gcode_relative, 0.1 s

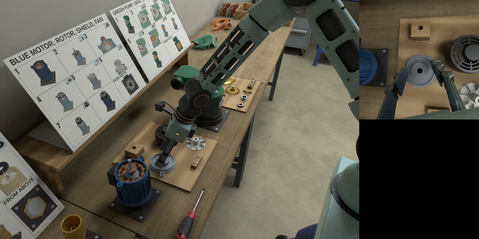R 586 -15 44, 37 15 -92, 38 -92 0, 62. Camera 167 527 719, 43 -67 -61, -84 -54 -1

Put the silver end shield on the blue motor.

G91 G1 X0.1 Y1.1 Z-1.0
